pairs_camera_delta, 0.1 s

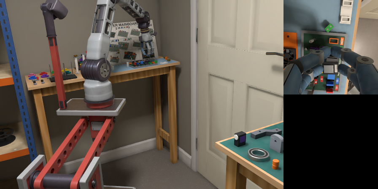R 49 -290 1927, 17 91 37, 52 23 -82, 0, tips 18 -6 146, 18 7 146, -18 20 146, -18 -22 146. Base. Camera 1272, -6 -95 -32

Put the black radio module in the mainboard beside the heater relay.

position x=-5 y=+23 z=-2 rotation rx=+1.4 ry=+5.5 rz=+0.6 thumb thumb_x=+0 thumb_y=+3 thumb_z=-1 index index_x=+0 index_y=-4 index_z=-2 middle middle_x=+0 middle_y=-5 middle_z=-2 ring ring_x=+0 ring_y=+5 ring_z=-1 | base forward=+0 left=+0 turn_left=+0.0
